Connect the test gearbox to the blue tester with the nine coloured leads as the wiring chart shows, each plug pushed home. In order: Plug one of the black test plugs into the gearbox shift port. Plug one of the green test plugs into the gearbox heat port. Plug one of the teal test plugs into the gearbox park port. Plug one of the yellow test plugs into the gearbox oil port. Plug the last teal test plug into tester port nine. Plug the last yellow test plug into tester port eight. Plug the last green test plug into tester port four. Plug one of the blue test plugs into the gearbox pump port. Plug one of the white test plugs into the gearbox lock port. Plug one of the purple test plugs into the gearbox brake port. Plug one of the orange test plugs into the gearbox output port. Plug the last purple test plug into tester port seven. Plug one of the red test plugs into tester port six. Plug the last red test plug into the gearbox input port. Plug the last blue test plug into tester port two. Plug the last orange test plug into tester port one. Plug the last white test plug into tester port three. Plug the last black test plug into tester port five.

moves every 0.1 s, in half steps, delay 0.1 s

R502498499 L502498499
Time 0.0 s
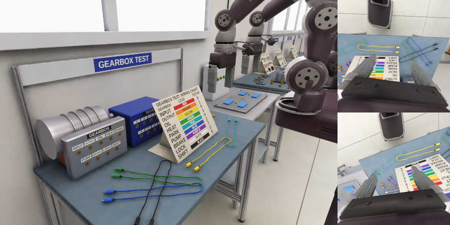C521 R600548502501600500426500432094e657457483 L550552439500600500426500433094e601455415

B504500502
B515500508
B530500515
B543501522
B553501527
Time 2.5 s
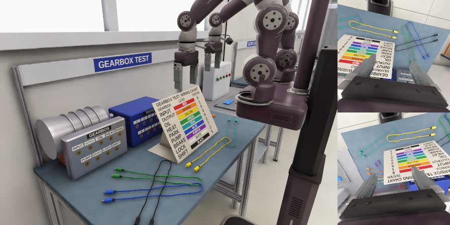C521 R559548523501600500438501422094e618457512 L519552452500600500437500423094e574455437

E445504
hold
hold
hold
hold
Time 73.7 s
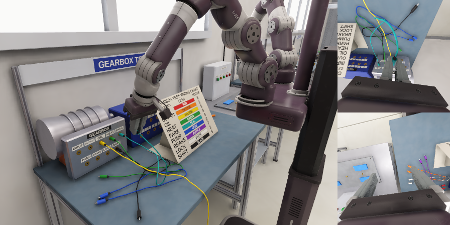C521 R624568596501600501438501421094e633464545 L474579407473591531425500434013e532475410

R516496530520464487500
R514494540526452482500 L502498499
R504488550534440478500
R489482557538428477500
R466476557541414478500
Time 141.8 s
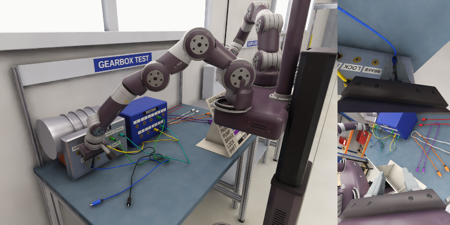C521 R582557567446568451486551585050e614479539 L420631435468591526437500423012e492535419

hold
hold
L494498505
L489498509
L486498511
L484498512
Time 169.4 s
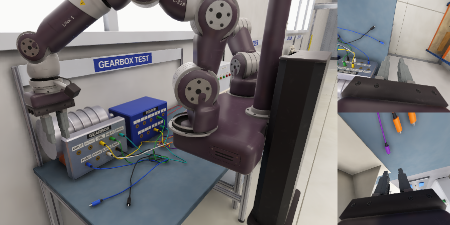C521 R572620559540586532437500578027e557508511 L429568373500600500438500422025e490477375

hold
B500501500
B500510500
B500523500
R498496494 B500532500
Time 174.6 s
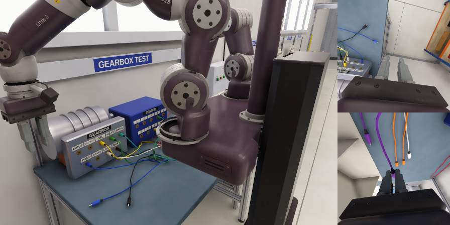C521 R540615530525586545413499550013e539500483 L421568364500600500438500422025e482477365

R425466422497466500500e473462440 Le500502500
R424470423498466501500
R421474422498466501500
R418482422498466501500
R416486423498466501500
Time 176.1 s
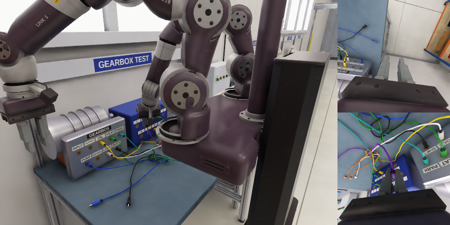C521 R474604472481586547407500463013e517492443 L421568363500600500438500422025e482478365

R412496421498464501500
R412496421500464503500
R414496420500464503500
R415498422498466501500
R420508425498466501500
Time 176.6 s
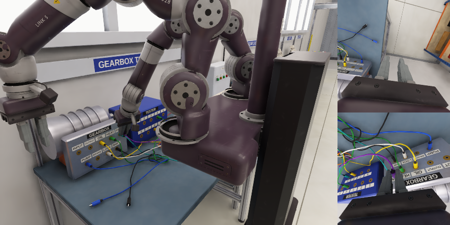C521 R448603450467586539425500434013e507498432 L421568363500600500438500422025e482478365

R429526433498470501500
R455560456500480503500
R479582481500490503500
R496562495
hold
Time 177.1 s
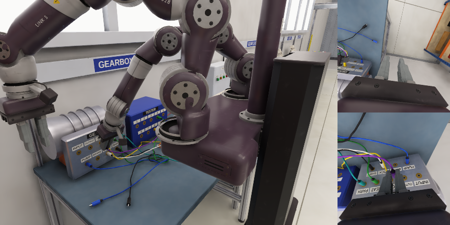C521 R436617439461586532437501422013e501513428 L421568363500600500438500422025e483478365

R503500498
hold
hold
hold
hold
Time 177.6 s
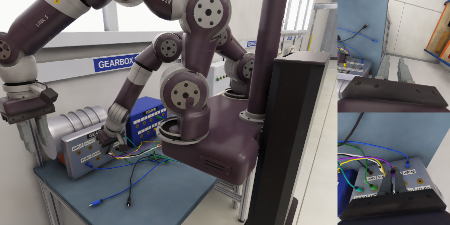C521 R436618439460586532437500422013e501513428 L421568363500600500438500422025e482478365

hold
hold
R503498500
R504500502
hold
hold
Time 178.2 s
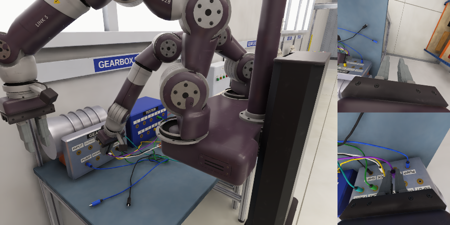C521 R436618439460586532437500422013e501514428 L421568363500600500438500422025e482478365

hold
R497522505
R489546511
R486560514499500498500
R484556512
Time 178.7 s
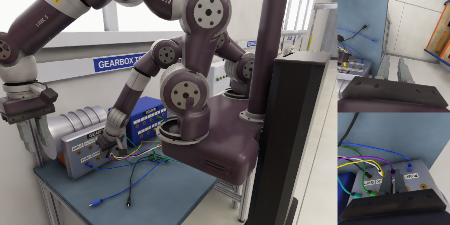C521 R434625440461586532437500422013e499518428 L421568363500600500438500422025e482478365

R487538513
R487516513
R489500511
R492498509
R492498509
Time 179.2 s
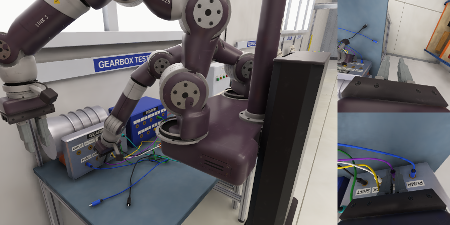C521 R430631444461587531437500422013e496527431 L421568363500600500438500422025e483478365

R492500509
hold
hold
hold
R495498509500504500500
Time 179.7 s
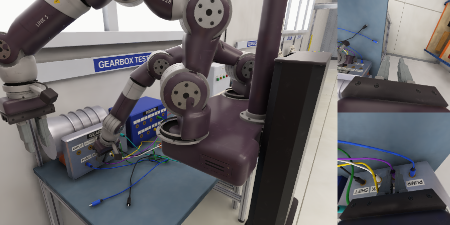C521 R429631444461587531438500422013e495528431 L421568363500600500438500422025e482478365

R491498512500506500500
R490498513
R487498516
R487498516
R488498514
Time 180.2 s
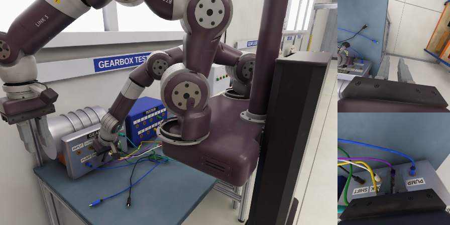C521 R427631445463588531436500423013e494529432 L421568363500600500438500422025e483478365

hold
hold
hold
hold
R499498506
R506498501
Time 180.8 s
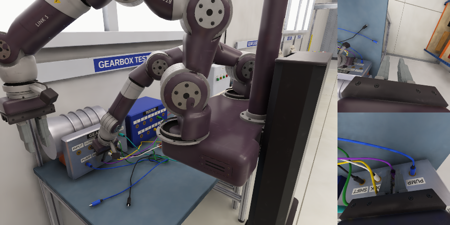C521 R427631445463587531436500423013e494528432 L421568363500600500438500422025e482478365

R507498499
R507498499500500500510
R507498499500502500508
hold
hold
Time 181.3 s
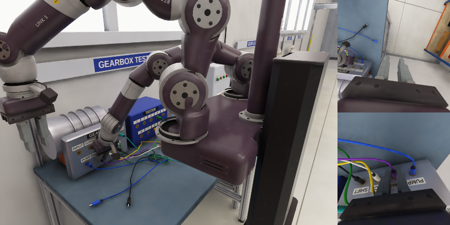C521 R428631445462587532435500424021e495528431 L421568363500600500438500422025e483477365

hold
hold
R518458488
R536416474
R537392473
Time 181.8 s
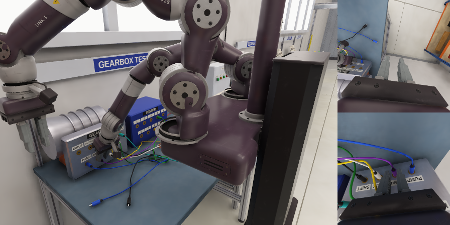C521 R431623442462587532435499424020e497520430 L421568363501600500438500422025e482478365

R536396484
R547414514500510497500
R562436546500520497500
R575464569500526497500
R582482581499530498500e527460535 Le500502500
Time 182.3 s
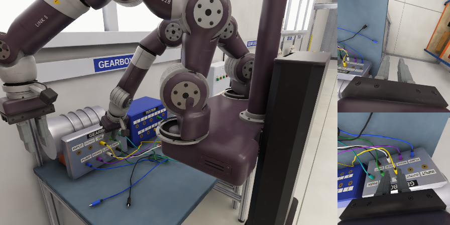C521 R444604448466587535428499431021e507499432 L421568363500600500438500422025e482478365

R586492583499532498500
R586494583499532498500
R587496584500532497500
R587496584500532497503
R587496584500530497500
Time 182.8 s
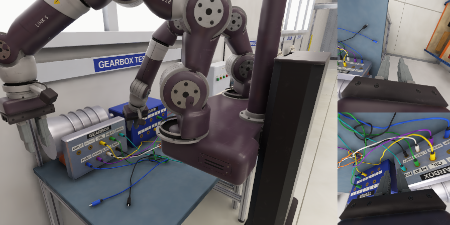C521 R465603469477588542412499453024e515493443 L421568363500600500438501422025e482478365

R587496584499530498500
R586494583499530498500
R589492583499532498500
R587492581500532497500
R587494581500530497500
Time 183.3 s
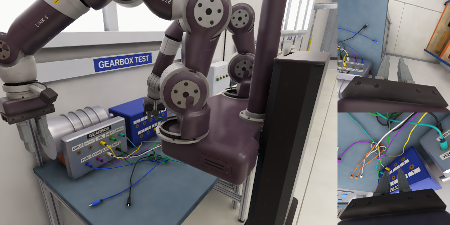C521 R487601490489589545402499479024e524489454 L421568363500600500438500422025e482478365

R586496583500530500500
R585500581500530500500
R586506583502530499500e520502525 Le496492501
R586514580500530497500
R585524578499532498500
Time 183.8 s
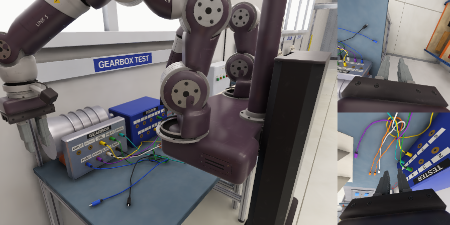C521 R508603511502589545400500505024e533490466 L421567363500600500438500422025e482477365

R581530576500532500503
R580536575500530500500
R580542572500528500500
R579548570502528499500
R577552569502530499500
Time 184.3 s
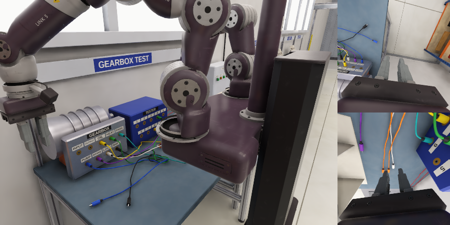C521 R528613530513590542405500531027e539500481 L421568364500600500438500422025e482477365

R573556567500530500500
R571558564501530502500
R568562561501528502500
R563558554502526499500
R543538535502518499500
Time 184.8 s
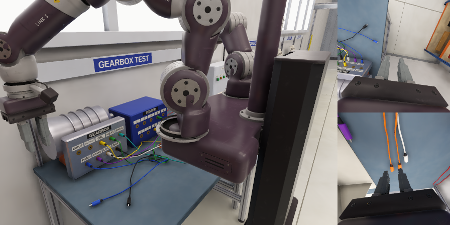C521 R546629546524590536416500554027e545516496 L421568364500600500438500422025e482477365

R518514514
hold
hold
hold
R500498500
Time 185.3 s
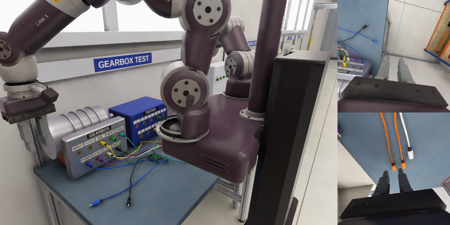C521 R548631548525590536418500557027e546518497 L421568363500600500438500422025e482477365

hold
hold
hold
hold
R500498497
hold
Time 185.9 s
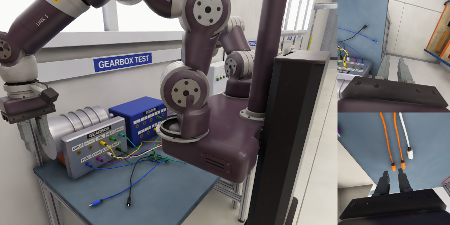C521 R548631548525590536418500557027e545518497 L421568364500600500438500422025e482477365

hold
hold
R513516513
R521534524
R518542519
R508538507
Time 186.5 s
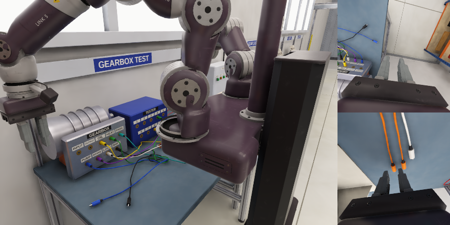C521 R550636551525590536418500557027e547524500 L421568364500600500438500422025e482477365

R502528499
R500516497
R500506497
hold
hold
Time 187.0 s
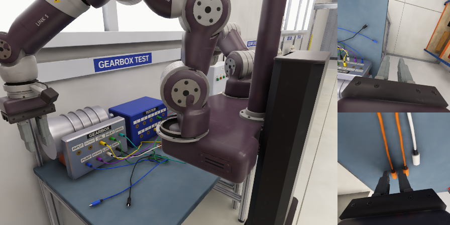C521 R550642552525590536418500557027e547529500 L421568364500600500438500422025e482477365

R500498500501498502473
hold
R502498499500500500500
hold
hold
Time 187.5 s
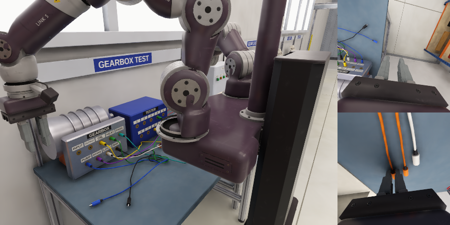C521 R550642552524590536418500557012e547529500 L421568364500600500438500422025e482477365

hold
R496452495500498500500
R488410484500494500500
R469400464500486500500
R448418444499478498500
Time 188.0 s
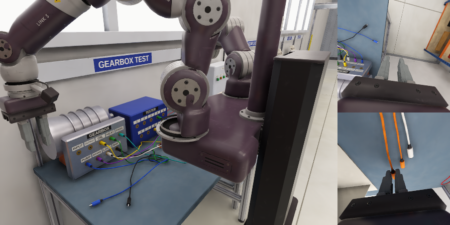C521 R547628549522590538415499552012e546515495 L421568364500600500438500422025e482477365

R435432434499474498500
R430440428497472500500
R429446426498472501500
R428450425498472501500
R426454423497472500500e472450448 Le500502500
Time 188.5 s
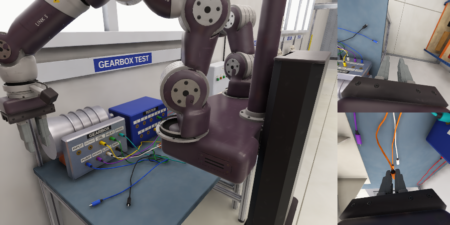C521 R530613533514589543405499532012e542502482 L421568364500600500438500422025e482477365

R424458420497470500500
R421466420498470501500
R421474417498472501500
R421480417497472500500
R420486415497470500500
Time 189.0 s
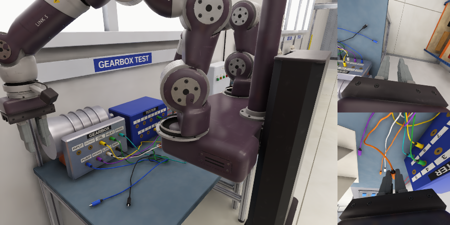C521 R510604513503589545400500507012e536492468 L421568363500600500438500422025e482477365

R419492414498470501500
R419496414498470501500
R419500414498470501500
R419504414498470501500
R417504415498470501500
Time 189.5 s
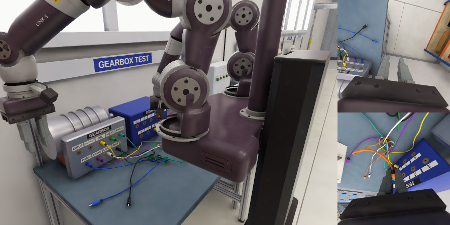C521 R486603489491590544402500478012e526492453 L421568363500600500438500422025e482477365

R419504414498472501500
R419500414497472502500
R419498414497470502500
R419498414498468501500
R419498414498468501500
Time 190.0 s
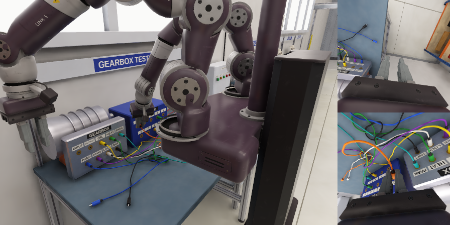C521 R465604467480590539411500454012e516495442 L421568363500600500438500422025e482477365

R419496414498470501500
R419494414498470501500
R421492412498468501500
R421492412498468501500
R422492414498468501500
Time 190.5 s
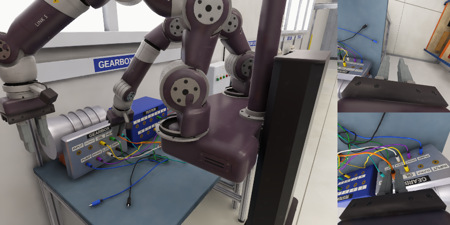C521 R445603447471590533425500434012e509498434 L421568363500600500438500422025e482477365

R427492420498472501500
R453494448498482501500
R483496478500492503500
hold
R503498500
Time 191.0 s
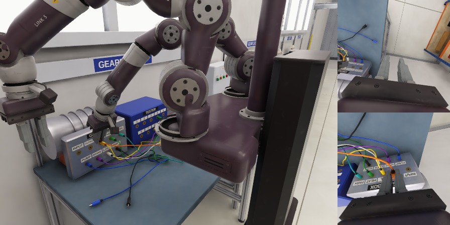C521 R432602433466590528437500422012e503503427 L421568363500600500438500422025e482477365

hold
hold
hold
hold
hold
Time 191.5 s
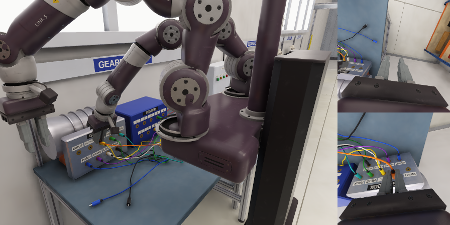C521 R432602433466590527437500422012e503503427 L421568363500600500438500422025e482477365

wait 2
R495522507
R487546510499498498500
R483558514
R482552512
R484536512
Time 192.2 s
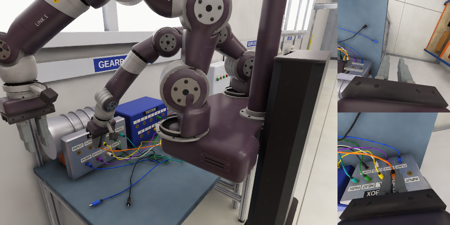C521 R429611436467591527438500422012e499513428 L421568363500600500438500422025e482477365

R486516514
R489502511
R492500509
R492498509
R493498508
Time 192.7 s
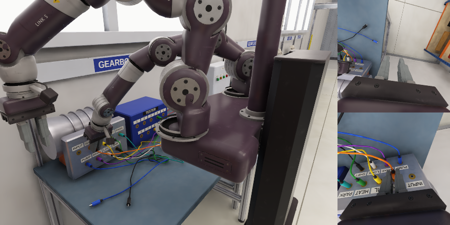C521 R426615438466590527438500422012e497517430 L421568363500600500438500422025e482477365

R495498507
hold
hold
R495498507
R490496510
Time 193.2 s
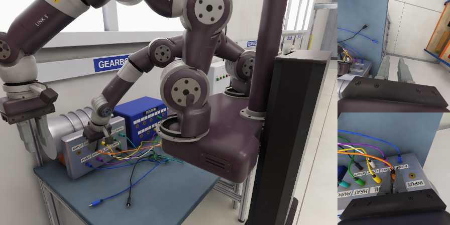C521 R425615439467591526438500422012e496517430 L421568363500600500438500422025e482477365

R489496511
R487496513
R486498514
hold
R490498510
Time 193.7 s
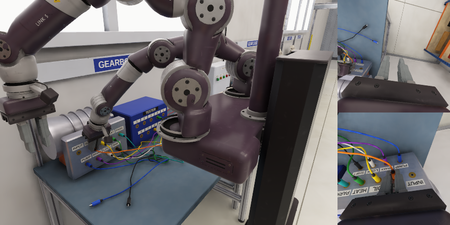C521 R424615440467591526438500422012e495519431 L421568363500600500438500422025e482477365

hold
hold
R500496503
R506496498
hold
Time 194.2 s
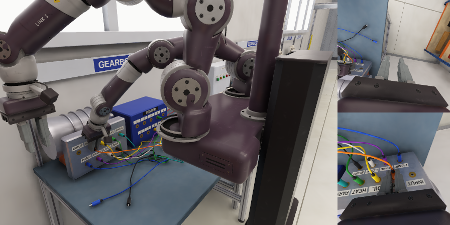C521 R424615440467591526438500422012e496518431 L421568363500600500438500422025e482477365

R509496498500500500513
hold
hold
R503498500
hold
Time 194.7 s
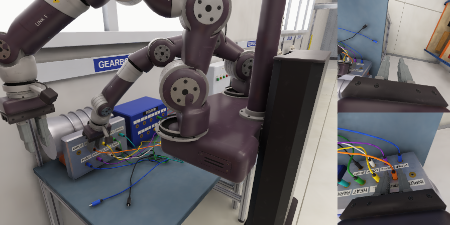C521 R424615439466590527438500422025e496517431 L421568363500600500438500422025e482477365

hold
hold
hold
R504498499
hold
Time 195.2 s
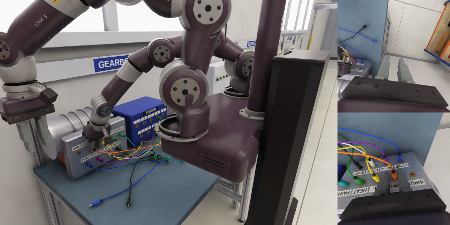C521 R424615440466590527438500422025e496518431 L421568363500600500438500422025e482477365

hold
hold
R504498502
R504498502
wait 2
R522458493500504500500
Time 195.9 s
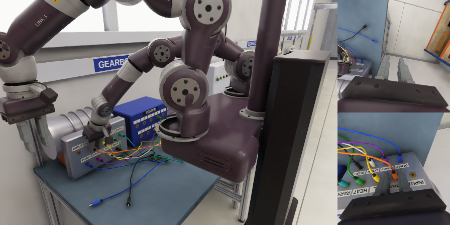C521 R424615440467590527438500422025e496518431 L421568363500600500438500422025e482477365

R543422489500508500500
R561428510497520500500
R577464539498532497500
R580488559498538497500
R575496563498540497500
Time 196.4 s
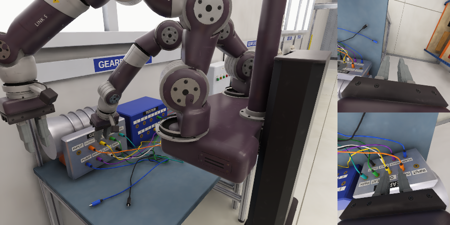C521 R437603443471591530426499433025e504501432 L421568363500600500438500422025e482477365

R575498563498542497500
R578498563498542497500
R580496562498540497500
R580496562498540497500
R580498562498540497500
